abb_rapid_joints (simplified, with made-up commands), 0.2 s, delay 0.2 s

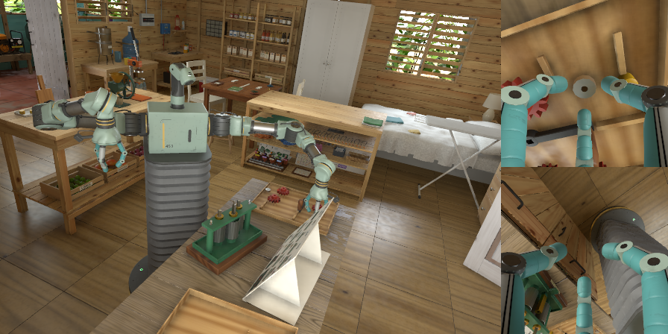R joints 115 54 -83 110 -122 142 22, 410 -282 329, 0 0 -100, -96 29 0, 46, tips 0 -31 147, 27 16 147, -27 15 146. L joints 99 77 -117 74 -108 87 -58, 412 622 40, -1 -1 -100, 89 -46 0, 44, tips 0 30 147, 26 -15 146, -26 -15 147. Torso joints 426. Base. Camera 1612 -158 910, -85 30 -43, 28 95 10
T_ROB_R: MoveAbsJ [115.0,54.0,-82.8,109.8,-121.6,141.9,22.1], v10, fine, tool0;
T_ROB_R: g_MoveTo 45.7;
T_ROB_R: Set_thumb [0.0,-31.0,146.6];
T_ROB_R: Set_index [26.5,15.7,146.8];
T_ROB_R: Set_middle [-26.8,15.3,146.5];
T_ROB_L: MoveAbsJ [98.9,77.4,-117.5,73.6,-107.6,86.5,-58.2], v10, fine, tool0;
T_ROB_L: g_MoveTo 44.2;
T_ROB_L: Set_thumb [0.0,29.9,146.8];
T_ROB_L: Set_index [26.2,-15.2,146.4];
T_ROB_L: Set_middle [-26.0,-15.2,146.7];
Set_torso [426.2];
Set_base [0.0,0.0,0.0];

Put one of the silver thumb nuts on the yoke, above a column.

T_ROB_R: g_MoveTo 45.8;
T_ROB_R: Set_thumb [0.0,-30.6,146.5];
T_ROB_R: Set_index [26.7,15.6,146.7];
T_ROB_R: Set_middle [-26.6,15.9,146.4];
T_ROB_L: MoveAbsJ [96.0,77.0,-117.3,73.6,-106.2,82.8,-56.7], v60, fine, tool0;
T_ROB_L: g_MoveTo 44.3;
T_ROB_L: Set_thumb [0.0,30.0,146.8];
T_ROB_L: Set_index [26.3,-15.2,146.4];
T_ROB_L: Set_middle [-26.1,-15.2,146.6];
Set_base [0.1,0.0,0.0];
